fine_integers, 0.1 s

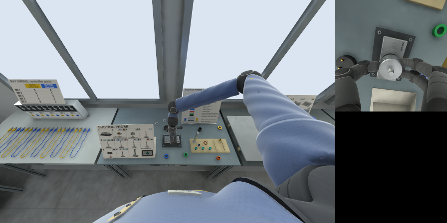R 598 -126 58, -3 1 -100, -100 1 3, 43, tips 0 -36 160, 15 30 159, -15 29 159. Base. Head -9 48. Camera 135 -17 945, 66 -10 -75, -16 -99 0
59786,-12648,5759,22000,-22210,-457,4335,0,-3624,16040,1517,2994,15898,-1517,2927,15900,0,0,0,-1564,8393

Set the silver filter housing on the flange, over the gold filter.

59802,-12733,5537,16544,-26504,-253,2872,0,-2972,15880,1517,2563,15747,-1517,2382,15726,2,-2,0,-1561,8393
